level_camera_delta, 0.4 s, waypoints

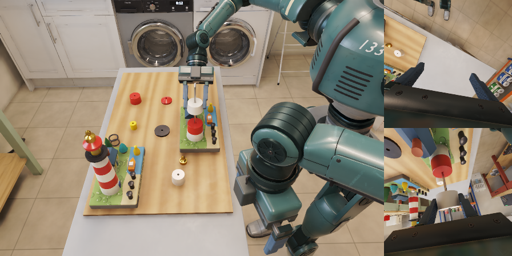R 4 563 646, -5 64 -76, 100 -1 -7, 50. L 107 446 218, 0 100 0, 27 0 -96, 110. Base. Camera 1595, -1 72 69, 100 1 0

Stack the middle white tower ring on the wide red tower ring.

R500558500500500500490 L500500500 B500500500
